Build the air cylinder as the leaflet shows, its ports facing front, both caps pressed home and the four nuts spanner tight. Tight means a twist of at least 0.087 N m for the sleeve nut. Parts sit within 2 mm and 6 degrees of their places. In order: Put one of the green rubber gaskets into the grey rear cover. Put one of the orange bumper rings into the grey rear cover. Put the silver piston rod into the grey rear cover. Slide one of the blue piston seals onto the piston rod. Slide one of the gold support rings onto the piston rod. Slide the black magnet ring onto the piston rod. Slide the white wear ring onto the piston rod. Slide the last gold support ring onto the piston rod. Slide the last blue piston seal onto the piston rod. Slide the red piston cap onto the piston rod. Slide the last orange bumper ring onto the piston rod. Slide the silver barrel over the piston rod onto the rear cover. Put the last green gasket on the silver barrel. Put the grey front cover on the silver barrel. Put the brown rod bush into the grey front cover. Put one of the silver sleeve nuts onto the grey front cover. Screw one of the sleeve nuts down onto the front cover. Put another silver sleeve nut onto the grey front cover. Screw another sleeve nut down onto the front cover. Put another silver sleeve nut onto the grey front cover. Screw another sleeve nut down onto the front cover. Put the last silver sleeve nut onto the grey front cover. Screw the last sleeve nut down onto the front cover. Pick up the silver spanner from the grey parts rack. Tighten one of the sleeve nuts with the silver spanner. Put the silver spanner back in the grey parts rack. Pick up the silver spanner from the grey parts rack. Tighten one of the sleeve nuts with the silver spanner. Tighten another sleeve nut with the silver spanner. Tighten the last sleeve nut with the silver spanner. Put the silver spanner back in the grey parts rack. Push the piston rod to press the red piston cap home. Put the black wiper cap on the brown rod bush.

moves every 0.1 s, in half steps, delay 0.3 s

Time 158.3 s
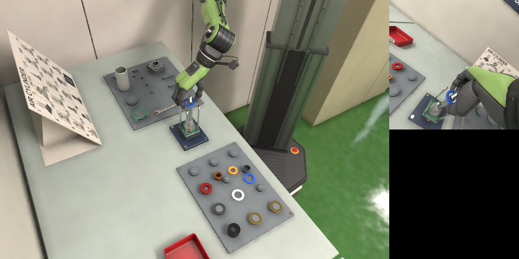C551 R500683422498600500416499446034t515523624i524571625m506572625r490541562e521636510

hold
hold
hold
hold
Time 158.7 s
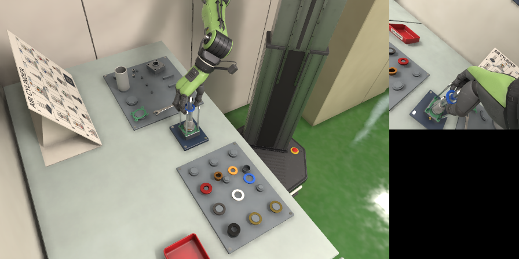C551 R500687422498600501418499442034t515523624i524571625m506572625r490541562e522637511

R503498500497496500500
R503500500496494502500
R501500501
R501500501
hold
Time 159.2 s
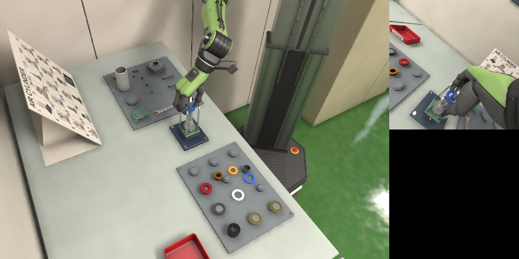C551 R500687422498600499420498440034t515523624i524571625m506572625r490541562e522636512

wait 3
Rt500502500i500499500m500499500
Rt500499500i500499500m500499500
Rt500499500i500502500m500502500
Rt500498500i500503500m500503500
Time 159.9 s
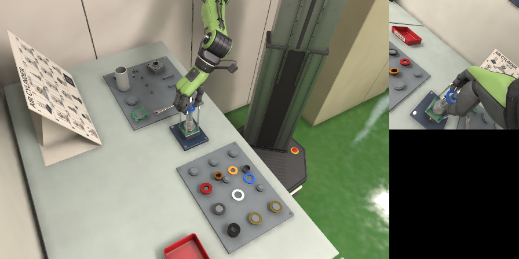C551 R501687422498600499420497440034t515523624i524571625m506572625r490541562e522636513

Rm500502500
Ri500501500r500500501
Rt500499500r500500502
Rr500500503
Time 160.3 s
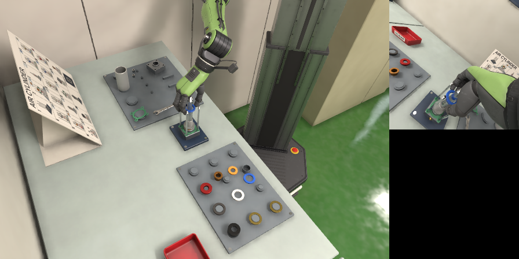C551 R501687422498600499420497440038t515521624i524574625m506574625r490541562e522636513

Rt500499500r500500503
hold
hold
R500486500500504500500
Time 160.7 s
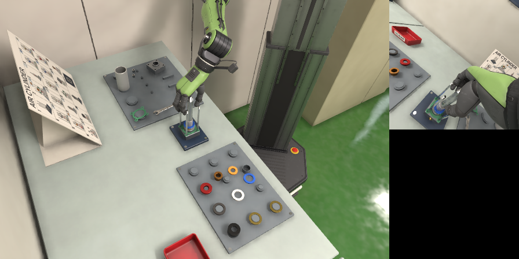C551 R501687422498600499420497440039t515520624i524574625m506574625r490541564e522636512

R500472500500510500500
R499452499500516500500
R500440500500522500500t500496500i500504500m500504500
R500438500503528500500
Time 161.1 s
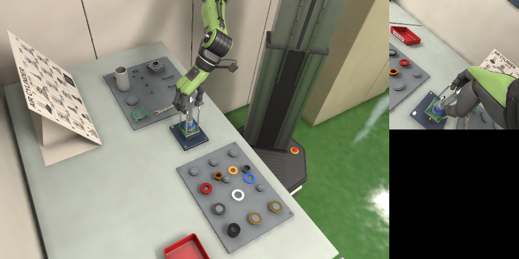C551 R501685422498600499418497443040t515519624i524574625m506574625r490541566e521636512

R503444497503530497500
R512454478501516496500
R522466458497498495500
R527484449497482497500
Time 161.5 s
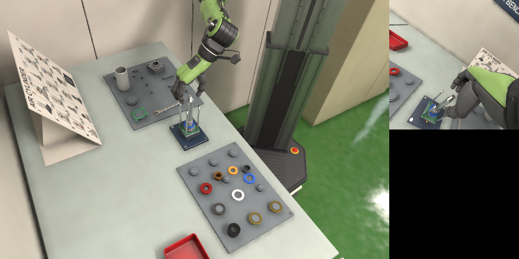C551 R501672422498600500409498459047t515516624i524578625m506578625r490541566e519636506

R529498453501472499500
R530504454503468500500
R533504454501466501500
R535502446500466503500
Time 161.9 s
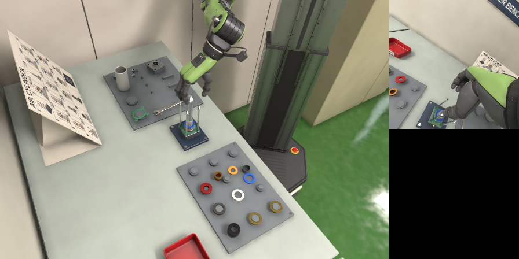C551 R506668413501600499413500451047t515516624i524578625m506578625r490541566e523639498

R538498440500466503500
R542498433500468500500
R546498431500470500500
R544498430500470500500
